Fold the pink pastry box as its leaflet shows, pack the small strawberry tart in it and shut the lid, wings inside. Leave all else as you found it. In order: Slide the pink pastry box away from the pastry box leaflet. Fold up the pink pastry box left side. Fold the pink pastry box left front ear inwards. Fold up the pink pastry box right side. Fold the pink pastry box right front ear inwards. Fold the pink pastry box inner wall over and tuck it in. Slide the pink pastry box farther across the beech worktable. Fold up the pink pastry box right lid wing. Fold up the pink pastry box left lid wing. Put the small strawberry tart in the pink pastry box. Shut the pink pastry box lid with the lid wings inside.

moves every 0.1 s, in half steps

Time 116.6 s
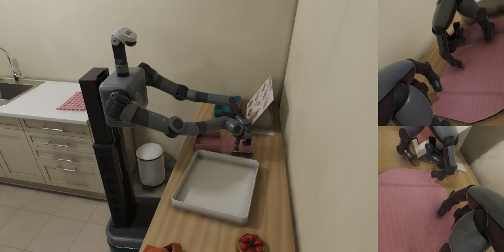C532 R572747584499600505585498553044t517506620i527587622m506544575r487540566e476677534 L580744615512598484445520581028t517484608i527423609m506456575r487460567e481684653

hold
R498536500 L506514499
Rt503500500 L506514501t500501501
Ri500504500 L506514501
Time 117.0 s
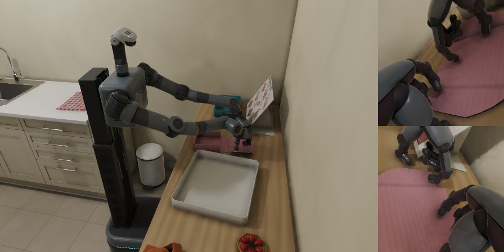C532 R571747584499600505585498553043t517506620i527587622m506544575r487540566e476677534 L580746615512598485445519581027t517483607i527423609m506456575r487460567e482683651

L508514491
Rt503500500 L510512479500502500500
L507512471t500501501
L503512470
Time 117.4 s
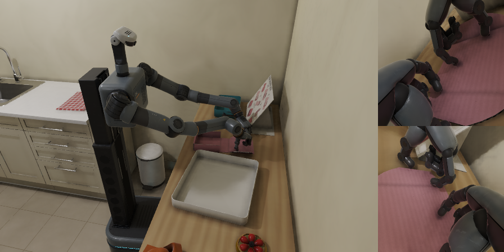C532 R572747584499600505585498553044t517505620i527587621m506544575r487540566e476677534 L580746612512598486446518582028t517485608i527423609m506456575r487460567e483683649

Rt503500500 L502514478t500501501
L503514482
R498536500 L505506483496500501500t504499500
L505496485494500499500
